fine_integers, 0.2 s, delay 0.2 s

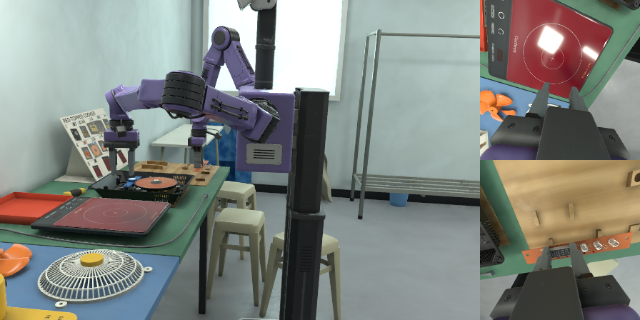R 299 -380 69, 0 -1 -100, -10 -100 1, 38. L 465 205 179, 0 1 -100, -100 -7 0, 41. Base. Camera 108 1468 510, 1 -98 -22, -100 -1 4
29852,-38024,6873,31303,-1524,38,3772,46455,20510,17922,-22995,21358,87,4053,0,0,0

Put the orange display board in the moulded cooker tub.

37157,-32239,8538,31315,-1529,-3,48,46525,20522,17887,-23001,21360,85,4053,1,1,4
